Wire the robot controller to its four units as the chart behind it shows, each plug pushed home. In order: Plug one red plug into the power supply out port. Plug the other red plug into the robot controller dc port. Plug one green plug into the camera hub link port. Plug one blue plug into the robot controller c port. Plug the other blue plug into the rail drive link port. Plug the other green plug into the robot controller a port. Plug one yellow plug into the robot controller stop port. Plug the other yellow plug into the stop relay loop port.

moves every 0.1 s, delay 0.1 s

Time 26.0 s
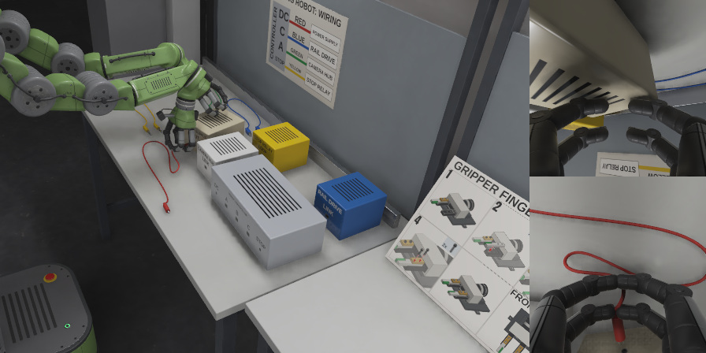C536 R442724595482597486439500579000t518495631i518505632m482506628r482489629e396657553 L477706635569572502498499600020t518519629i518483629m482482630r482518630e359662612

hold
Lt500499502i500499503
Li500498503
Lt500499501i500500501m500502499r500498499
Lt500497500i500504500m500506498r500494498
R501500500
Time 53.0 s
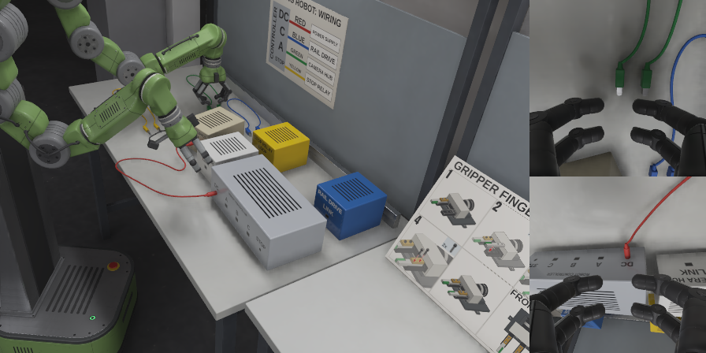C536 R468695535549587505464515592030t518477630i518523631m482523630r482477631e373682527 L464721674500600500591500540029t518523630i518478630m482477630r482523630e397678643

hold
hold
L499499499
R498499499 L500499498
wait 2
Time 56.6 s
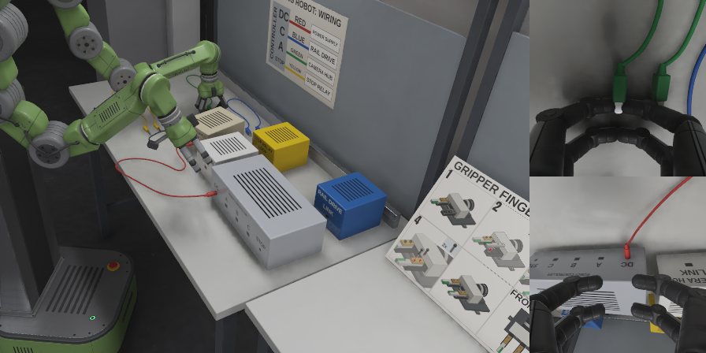C536 R468695535549587505464515592030t518477630i518523631m482523630r482477631e373682527 L465735675508600503591492540002t518510630i518491631m482494630r482506630e391683640

L499493499
L499486500
L499477500
L499470499
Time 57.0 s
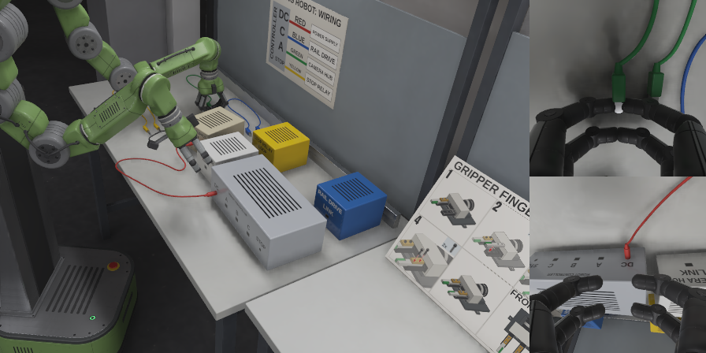C536 R468695535549587505464515592030t518477630i518523631m482523630r482477631e373682527 L465729675508600503591491540003t519510630i518491631m482494629r482506629e392683640

L499464499t499492495i500512492m500510493r500490493
L499467500t499491494i500515490m500512491r500488491
L499477500t500489493i500517489m500514490r500486490
L500487500t500488492i500519487m500517488r500483488
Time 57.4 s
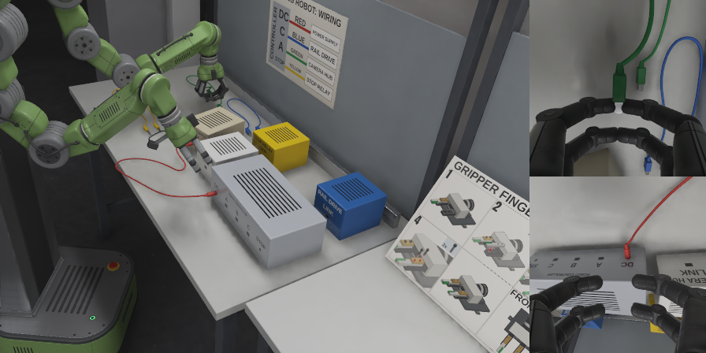C536 R468695535549587505464515592030t518477630i518523631m482523630r482477631e373682527 L464716675508600504591491540002t518510630i518491630m482494629r482506629e394679641

Lt500491495i500514491m500512492r500488492
L499498499t500494496i500511493m500509494r500491494
hold
hold
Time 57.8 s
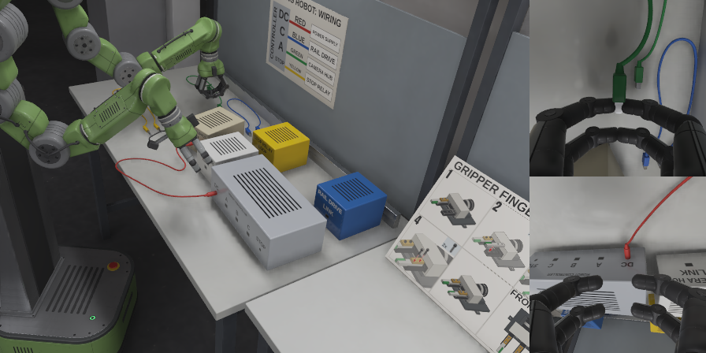C536 R468695535549587505464515592030t518477630i518523631m482523630r482477631e373682527 L465715675508600503591492540002t518510630i518491630m482494629r482506629e394679642

hold
L500497496500499499500
R499499500 L501493490500498497500
R498498504502501500500 L502488481500497494500
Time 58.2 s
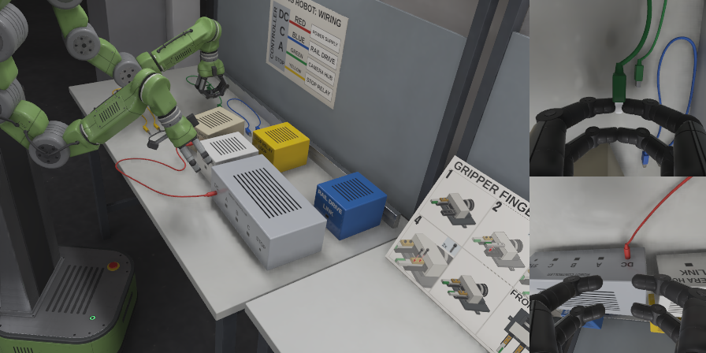C536 R468695535549587505464515592030t518477630i518523631m482523630r482477631e373682527 L465714674509600503591491541002t519510630i518491630m482494629r482506629e394679641

R496496509503502500500 L503482473499495492500
R493493518506503500500 L504477465498494489500
R491490527509505500500 L506473458497493487500t500492495i500513492m500511493r500489493
R489488537511507501500 L507473453494492488500t500490494i500516490m500513491r500487491
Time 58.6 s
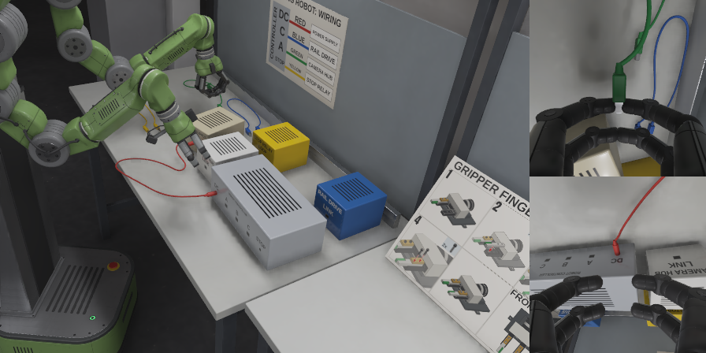C536 R466692543549587510469507595030t518477630i518523631m482523630r482477631e372681528 L468704658525597503584477549002t519510630i518491630m482494629r482506629e388681634

R487486545514508502500 L508475451490492490500t500488493i500518488m500516489r500484489
R486486550517508502500 L508478450486493494500t500487492i500520486m500518487r500482487
R486488551520508502500 L509480449482494497500t500486490i500522484m500520485r500480485e505495495
R486491550522507502500 L509484450478495500500t500485490i500523483m500521484r500479484
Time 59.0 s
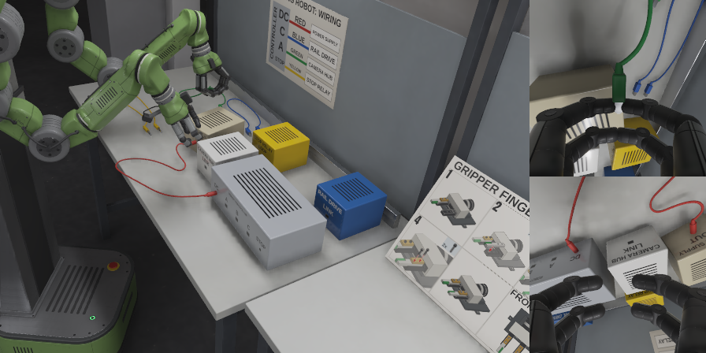C536 R460687562548585522480487597030t518477630i518523631m482523630r482477631e371679530 L472695639535593491576477561002t519509630i518491630m482494629r482506629e387679631

R486493549523506501500 L508488451475496504500
R487494547524505501500 L507491453473497508500
R488497544523504501500 L506494455472499510500
R495502537518503501500 L506496457471500512500
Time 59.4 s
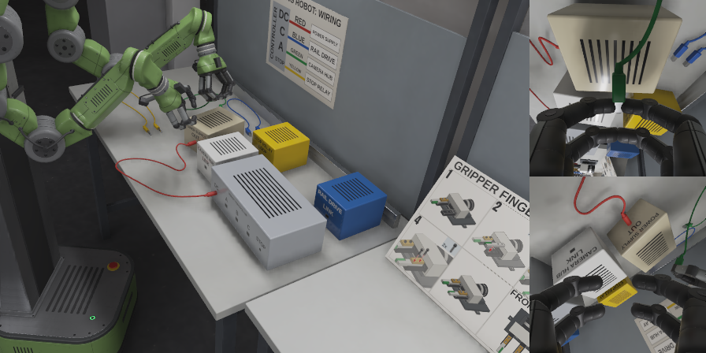C536 R455684584549575544490455589030t518477630i518523631m482523630r482477631e366680531 L475690617530587460572507569001t519509630i518492630m482494629r482506629e391675630

R502508530513502501500 L506497461471500513500
R507513522507500500500 L505498467475501512500
R510516515 L504498473479501509500
R509513510 L502498482485500506500
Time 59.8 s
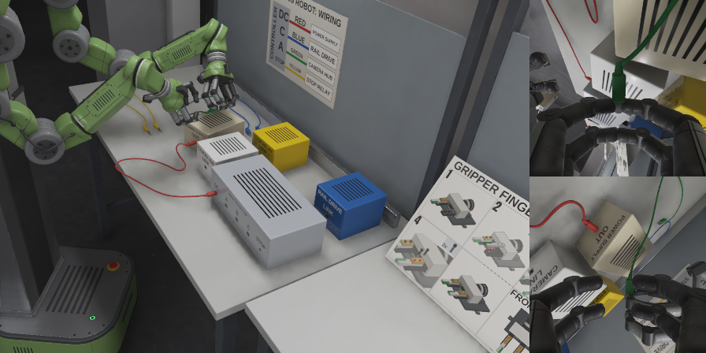C536 R456688596549568554492442581030t518477630i518523631m482523630r482477631e365683531 L478689600515569429567545558001t519509630i518492630m482494629r482506629e396672631

R506509506 L500498489491500504500
R502503503 Lt500487491i501521485m500519486r500481486
R499501500 L499499498t500491494i501516490m500514491r500486491
R499500499 Lt499494497i501511494m500509495r500491495
